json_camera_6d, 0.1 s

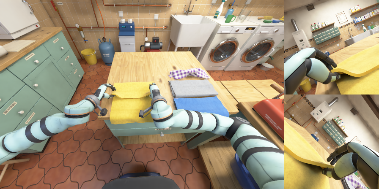R 50 -18 520, -5 0 100, -4 -100 0, 18, tips 13 24 104, 18 55 105, 3 55 105. L -154 -13 511, 43 8 90, 4 99 -10, 15, tips 13 -26 105, 18 -53 106, 4 -53 106. Base. Head -3 34. Camera 1242, 1 -64 -77
{"right": {"position": [0.050, -0.018, 0.520], "rotation": [-0.998, 0.039, -0.046, -0.039, -0.999, -0.001], "gripper": 0.018, "thumb": [0.013, 0.024, 0.104], "index": [0.018, 0.055, 0.105], "middle": [0.003, 0.055, 0.105]}, "left": {"position": [-0.154, -0.013, 0.511], "rotation": [0.903, -0.079, -0.423, 0.038, 0.994, -0.104], "gripper": 0.015, "thumb": [0.013, -0.026, 0.105], "index": [0.018, -0.053, 0.106], "middle": [0.004, -0.053, 0.106]}, "base": [0.000, 0.000, 0.000], "head": [-0.052, 0.600]}

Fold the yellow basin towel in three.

{"right": {"position": [0.050, -0.017, 0.518], "rotation": [-0.998, 0.039, -0.047, -0.039, -0.999, 0.002], "gripper": 0.031, "thumb": [0.013, 0.017, 0.104], "index": [0.018, 0.061, 0.105], "middle": [0.003, 0.062, 0.105]}, "left": {"position": [-0.154, -0.013, 0.509], "rotation": [0.903, -0.079, -0.423, 0.038, 0.994, -0.104], "gripper": 0.031, "thumb": [0.013, -0.017, 0.105], "index": [0.018, -0.062, 0.106], "middle": [0.004, -0.062, 0.105]}, "base": [0.000, 0.000, 0.000], "head": [-0.052, 0.602]}
